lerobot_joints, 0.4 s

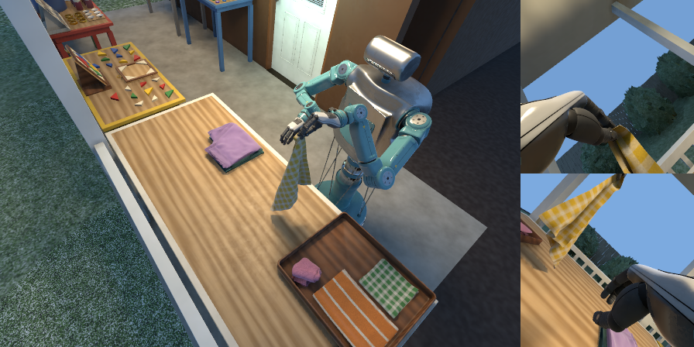R joints 34 42 -53 134 -6 -68 57, 477 -111 987, 51 14 -85, 82 23 52, 26, tips 15 26 124, 21 67 126, 4 67 125. L joints 73 24 -36 117 5 -85 42, 602 153 1305, 78 0 -62, -62 0 -78, 0, tips 14 -41 125, 20 -51 126, 4 -49 125. Torso joints 329. Base. Camera 1083 740 1970, -30 -56 -77, -90 44 4
{"right_j1.pos": 34.4, "right_j2.pos": 41.7, "right_j3.pos": -53.3, "right_j4.pos": 134.4, "right_j5.pos": -5.5, "right_j6.pos": -67.5, "right_j7.pos": 57.1, "right_grip.pos": 27, "right_thumb_x.pos": 15.3, "right_thumb_y.pos": 26.5, "right_thumb_z.pos": 124.2, "right_index_x.pos": 20.9, "right_index_y.pos": 67.4, "right_index_z.pos": 125.6, "right_middle_x.pos": 3.9, "right_middle_y.pos": 66.6, "right_middle_z.pos": 124.9, "left_j1.pos": 73.1, "left_j2.pos": 24.2, "left_j3.pos": -35.8, "left_j4.pos": 116.8, "left_j5.pos": 5.5, "left_j6.pos": -85.3, "left_j7.pos": 41.6, "left_grip.pos": 0, "left_thumb_x.pos": 14.2, "left_thumb_y.pos": -40.9, "left_thumb_z.pos": 125.3, "left_index_x.pos": 20.2, "left_index_y.pos": -50.8, "left_index_z.pos": 125.8, "left_middle_x.pos": 3.8, "left_middle_y.pos": -49.2, "left_middle_z.pos": 124.5, "t1.pos": 329.3, "forward.pos": 0.0, "left.pos": 0.0, "turn_left.pos": 0.0}

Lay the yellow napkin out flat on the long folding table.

{"right_j1.pos": 34.4, "right_j2.pos": 41.7, "right_j3.pos": -53.3, "right_j4.pos": 134.4, "right_j5.pos": -5.5, "right_j6.pos": -67.5, "right_j7.pos": 57.1, "right_grip.pos": 26, "right_thumb_x.pos": 15.5, "right_thumb_y.pos": 27.0, "right_thumb_z.pos": 124.6, "right_index_x.pos": 20.9, "right_index_y.pos": 67.5, "right_index_z.pos": 125.6, "right_middle_x.pos": 4.2, "right_middle_y.pos": 66.4, "right_middle_z.pos": 125.2, "left_j1.pos": 73.1, "left_j2.pos": 24.2, "left_j3.pos": -35.8, "left_j4.pos": 116.8, "left_j5.pos": 5.5, "left_j6.pos": -85.4, "left_j7.pos": 41.6, "left_grip.pos": 0, "left_thumb_x.pos": 16.9, "left_thumb_y.pos": -57.3, "left_thumb_z.pos": 119.6, "left_index_x.pos": 20.0, "left_index_y.pos": -40.0, "left_index_z.pos": 121.9, "left_middle_x.pos": 4.6, "left_middle_y.pos": -46.7, "left_middle_z.pos": 122.8, "t1.pos": 329.3, "forward.pos": -7.8, "left.pos": -49.5, "turn_left.pos": 8.9}
